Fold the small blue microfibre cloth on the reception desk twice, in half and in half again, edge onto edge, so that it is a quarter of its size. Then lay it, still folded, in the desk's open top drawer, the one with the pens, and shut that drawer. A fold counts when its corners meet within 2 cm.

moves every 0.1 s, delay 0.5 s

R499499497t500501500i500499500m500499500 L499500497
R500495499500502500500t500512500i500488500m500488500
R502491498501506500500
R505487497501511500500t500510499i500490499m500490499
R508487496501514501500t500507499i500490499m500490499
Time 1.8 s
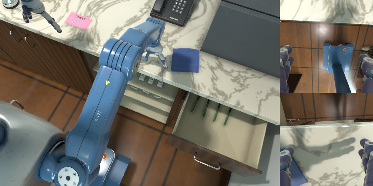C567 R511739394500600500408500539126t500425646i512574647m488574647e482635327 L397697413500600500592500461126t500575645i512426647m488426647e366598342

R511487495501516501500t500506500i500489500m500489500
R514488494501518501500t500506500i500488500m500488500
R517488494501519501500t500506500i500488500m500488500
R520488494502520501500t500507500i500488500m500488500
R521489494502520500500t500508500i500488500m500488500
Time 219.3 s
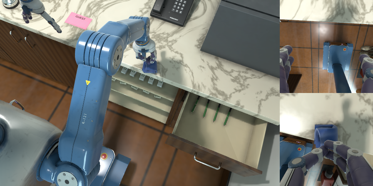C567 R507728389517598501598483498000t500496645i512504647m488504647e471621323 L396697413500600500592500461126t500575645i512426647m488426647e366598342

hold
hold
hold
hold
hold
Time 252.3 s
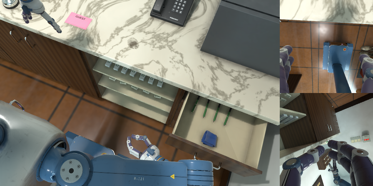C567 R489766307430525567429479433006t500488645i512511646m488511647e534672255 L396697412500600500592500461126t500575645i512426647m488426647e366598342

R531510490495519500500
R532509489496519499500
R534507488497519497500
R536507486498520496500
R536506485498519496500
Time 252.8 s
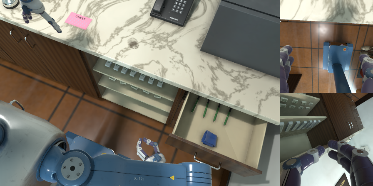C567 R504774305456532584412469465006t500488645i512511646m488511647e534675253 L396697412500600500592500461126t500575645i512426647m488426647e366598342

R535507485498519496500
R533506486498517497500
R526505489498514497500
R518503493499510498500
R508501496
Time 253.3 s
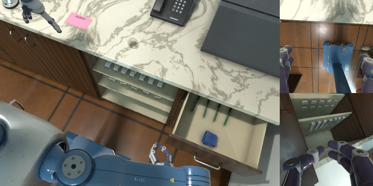C567 R520779300484537592405470496006t500488645i512511646m488511647e533677250 L396697412500600500592500461126t500575645i512426647m488426647e366598342

hold
hold
hold
R493500500499497499500t500488500i500512500m500512500
R486500501499493499500t500482500i500518500m500518500
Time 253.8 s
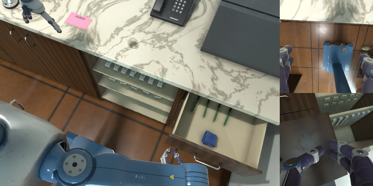C567 R537782294512540591406475523006t500488645i512511646m488511647e533680252 L396697412500600500592500461126t500575645i512426647m488426647e366598342

R477500503498487499500
R470500505497483499500
R467499507498481498500
R466497508499480498500
R466494511501480498500
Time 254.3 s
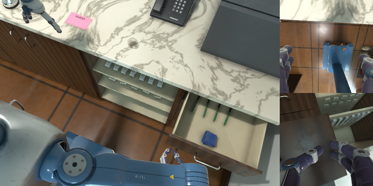C567 R536782294511540591405476522010t500486645i512513647m488513647e533680252 L396697412500600500592500461126t500575645i512426647m488426647e366598342

R468491513502480498500
R470489515503480499500
R472486516504481498500
R474483517505481498500
R476482518505481498500
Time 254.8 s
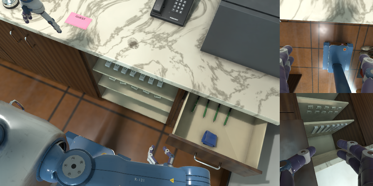C567 R521782298487543589402479495041t500470645i512529646m488529647e533677250 L396697412500600500592500461126t500575645i512426647m488426647e366598342

R478480518505480498500
R480478518506480498500
R483476517506481497500
R485476517505482496500
R488475516505482496500
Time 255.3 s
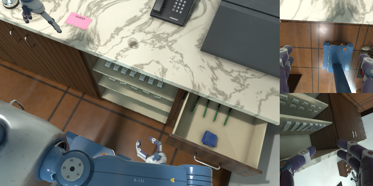C567 R504777307456539581410485458042t500470645i512529646m488529647e534674251 L396697412500600500592500461126t500575645i512426647m488426647e366598342

R490475515505481495500
R493476513504481494500
R495476511504482493500
R498477508503483492500
R501478506503483491500
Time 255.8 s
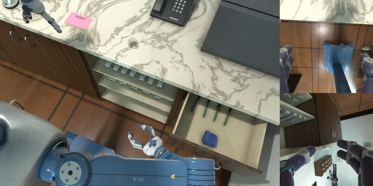C567 R493767318433535566429495430042t500470645i512529646m488529647e534668256 L396697413500600500592500461126t500575645i512426647m488426647e366598342

R505480504502484490500
R507482503502485489500
R510483501501485488500
R513485499501485487500
R516487498501486486500
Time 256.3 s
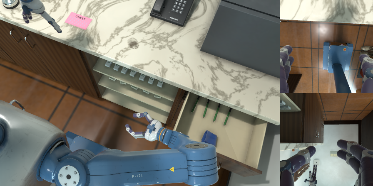C567 R490756325420540544456508411042t500470645i512529646m488529647e534659263 L396697413500600500592500461126t500575645i512426647m488426647e366598342

R518489497501487485500
R521491496501488485500
R523493494501488485500
R525494493501488484500
R527495493501488484500
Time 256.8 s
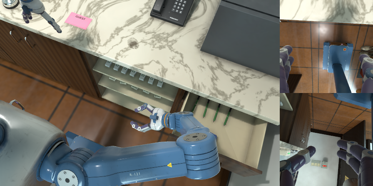C567 R495750328421556523484518403042t500470645i512529646m488529647e532649267 L396697413500600500592500461126t500575645i512426647m488426647e366598342

R529495492501489484500
R530496492501489484500
R532497491501489484500
R533498490500489484500
R535499489500488484500
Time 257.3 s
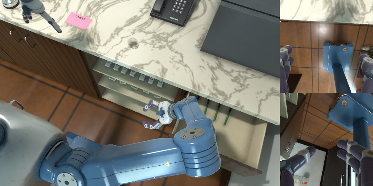C567 R507748329436576509512522403042t500470645i512529646m488529647e529641268 L396697413500600500592500461126t500575645i512426647m488426647e366598342

R535499489500487484500
R534500488500487484500
R535500488500488485500
R535501487500487486500
R535501486499486486500
